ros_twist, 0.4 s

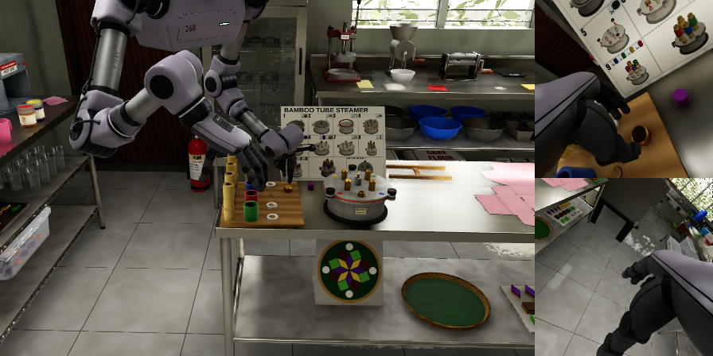R 481 -310 413, 0 0 -100, 82 57 0, 96, tips 15 -12 123, 26 105 124, 5 106 125, -16 106 122, -40 102 103. L 98 344 71, 0 0 -100, 76 -65 0, 44, tips 15 -17 124, 23 -76 125, 5 -76 125, -11 -40 66, -27 -38 59. Base. Camera 1082 -887 806, -60 68 -43, 75 66 0

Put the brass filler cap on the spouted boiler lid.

right_twist: {linear: {x: 0.000, y: 0.000, z: 0.000}, angular: {x: 0.00, y: 0.00, z: 0.00}}
right_gripper: {position: 0.096}
right_thumb: {thumb_x: 0.000, thumb_y: 0.000, thumb_z: 0.000}
right_index: {index_x: 0.000, index_y: 0.000, index_z: 0.000}
right_middle: {middle_x: 0.000, middle_y: 0.000, middle_z: 0.000}
right_ring: {ring_x: 0.000, ring_y: 0.000, ring_z: 0.000}
right_little: {little_x: 0.000, little_y: 0.000, little_z: 0.000}
left_twist: {linear: {x: 0.001, y: 0.001, z: -0.034}, angular: {x: 0.01, y: 0.00, z: 0.00}}
left_gripper: {position: 0.044}
left_thumb: {thumb_x: 0.000, thumb_y: 0.000, thumb_z: 0.000}
left_index: {index_x: 0.000, index_y: 0.000, index_z: 0.000}
left_middle: {middle_x: 0.000, middle_y: 0.000, middle_z: 0.000}
left_ring: {ring_x: 0.000, ring_y: 0.000, ring_z: 0.000}
left_little: {little_x: 0.000, little_y: 0.000, little_z: 0.000}
cmd_vel: {linear: {x: 0.000, y: 0.000}, angular: {z: 0.000}}
